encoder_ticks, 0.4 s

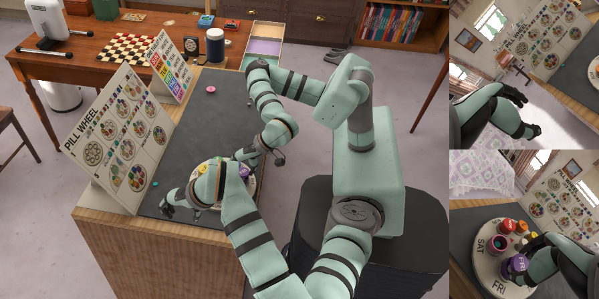R joints 112 38 -68 130 111 -127 151, 416 21 68, 0 0 -100, 99 14 0, 33, tips 12 16 105, 18 61 105, 3 63 105. L joints 105 99 -52 116 124 -99 73, 510 300 209, 0 0 -100, -100 7 0, 45, tips 13 -11 105, 18 -69 106, 3 -68 105. Torso joints 113. Camera 325 713 881, 15 -68 -72, -98 -22 1
3328,2479,1275,3529,3310,605,3760,33,12,16,105,18,61,105,3,63,105,3242,3176,1451,3372,3461,923,2882,45,13,-11,105,18,-69,106,3,-68,105,113

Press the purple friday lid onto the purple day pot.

3318,2473,1265,3530,3293,607,3764,18,13,26,103,18,56,104,4,59,104,3242,3176,1451,3372,3461,924,2882,46,13,-10,105,18,-69,106,3,-69,106,113
